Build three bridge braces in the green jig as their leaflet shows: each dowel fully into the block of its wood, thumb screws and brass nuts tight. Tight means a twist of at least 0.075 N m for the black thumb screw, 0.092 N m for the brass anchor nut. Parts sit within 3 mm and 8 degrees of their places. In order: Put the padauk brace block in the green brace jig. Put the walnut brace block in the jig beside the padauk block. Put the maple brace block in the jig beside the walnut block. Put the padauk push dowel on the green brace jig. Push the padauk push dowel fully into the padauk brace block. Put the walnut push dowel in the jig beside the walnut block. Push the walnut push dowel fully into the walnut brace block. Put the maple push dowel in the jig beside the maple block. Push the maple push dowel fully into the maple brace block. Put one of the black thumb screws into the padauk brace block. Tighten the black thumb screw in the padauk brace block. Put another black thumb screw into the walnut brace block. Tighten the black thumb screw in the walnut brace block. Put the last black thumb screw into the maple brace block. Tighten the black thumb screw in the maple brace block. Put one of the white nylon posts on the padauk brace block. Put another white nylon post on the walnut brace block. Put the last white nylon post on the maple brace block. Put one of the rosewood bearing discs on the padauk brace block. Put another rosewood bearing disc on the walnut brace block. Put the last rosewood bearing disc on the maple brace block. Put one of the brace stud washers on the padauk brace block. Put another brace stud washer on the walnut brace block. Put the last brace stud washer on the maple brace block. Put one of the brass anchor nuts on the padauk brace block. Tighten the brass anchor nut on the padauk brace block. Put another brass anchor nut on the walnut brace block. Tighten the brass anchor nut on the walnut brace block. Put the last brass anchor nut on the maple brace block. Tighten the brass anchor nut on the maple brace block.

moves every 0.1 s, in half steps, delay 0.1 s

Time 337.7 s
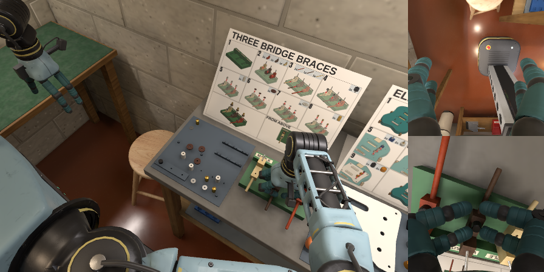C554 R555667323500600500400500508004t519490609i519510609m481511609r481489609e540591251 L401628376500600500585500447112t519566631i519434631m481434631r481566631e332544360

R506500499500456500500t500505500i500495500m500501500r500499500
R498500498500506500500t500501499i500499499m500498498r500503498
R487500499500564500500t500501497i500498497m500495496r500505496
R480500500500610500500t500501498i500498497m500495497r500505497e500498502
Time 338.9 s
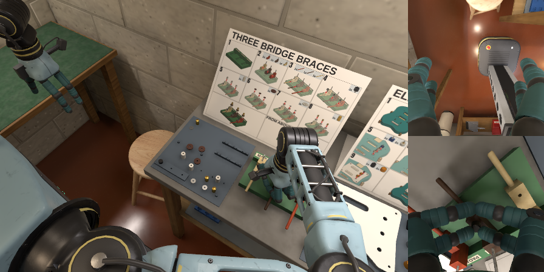C554 R551667327500600500473500596000t519494607i519506607m481510609r481490609e540592254 L401628376500600500585500447112t519566631i519434631m481434631r481566631e332544360

R504500489500436500500t500494502i500506502m500502500r500498500
R508500482500392500500i500506502m500503500r500497500e500492490
R512500481500362500500e500492490
R517498482500350500500t500499500e500492490
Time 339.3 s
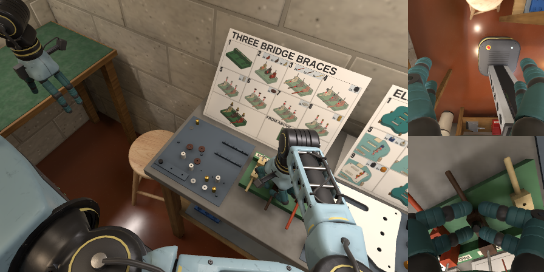C554 R552668325500600499441500581007t519488609i519511609m481512609r481488609e540592253 L401628376500600500585500447112t519566631i519434631m481434631r481566631e332545360

R520498488500346500500e499498494
R521498491500348500500t500505500i500495500m500495500r500505500e500500500
R518498496500372500500i500495500e500498502
R512500497500406500500t500505500i500495500m500495500r500505500
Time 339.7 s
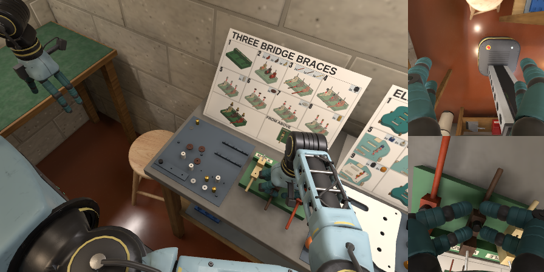C554 R555667323500600500400500508004t519490609i519510609m481511609r481489609e540591251 L401628376500600500585500447112t519566631i519434631m481434631r481566631e332544360

R506500499500458500500t500505500i500495500m500501500r500499500
R498500498500506498500t500501499i500499499m500498498r500503498
R489500498500562498500t500501498i500498497m500496497r500505497
R482500500500608500500i500498497
